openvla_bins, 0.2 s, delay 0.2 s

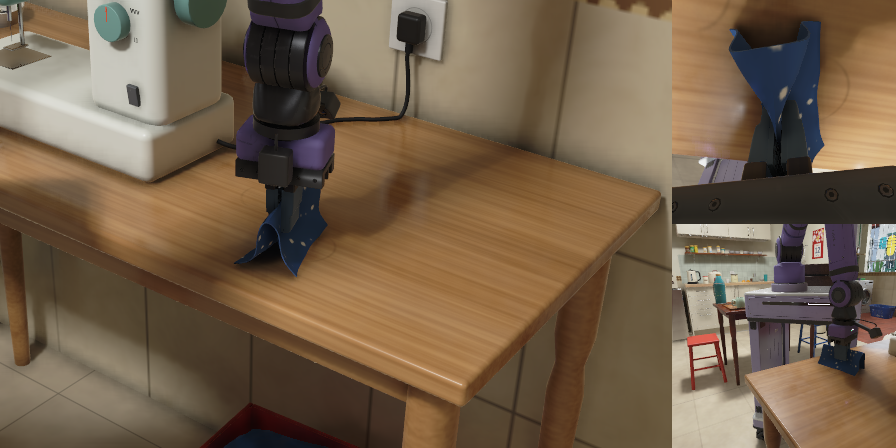R -57 -10 1219, -5 88 47, 97 15 -19, 3. Camera 607, 5 -88 -47

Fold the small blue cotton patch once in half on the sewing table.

128 128 128 128 128 128 115
